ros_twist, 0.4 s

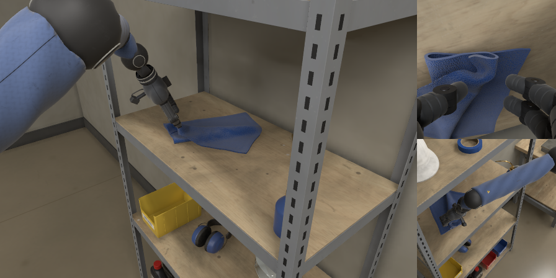R 958 -560 69, 38 -28 -88, 85 47 22, 47, tips 0 -36 176, 15 34 178, -15 34 178. Camera -25 -826 557, 86 13 -50, 14 -99 -2

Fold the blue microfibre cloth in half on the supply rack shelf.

twist: {linear: {x: -0.044, y: -0.183, z: 0.008}, angular: {x: -0.09, y: -0.27, z: -0.32}}
gripper: {position: 0.046}
thumb: {thumb_x: 0.000, thumb_y: 0.000, thumb_z: 0.000}
index: {index_x: 0.000, index_y: 0.000, index_z: 0.000}
middle: {middle_x: 0.000, middle_y: 0.000, middle_z: 0.000}
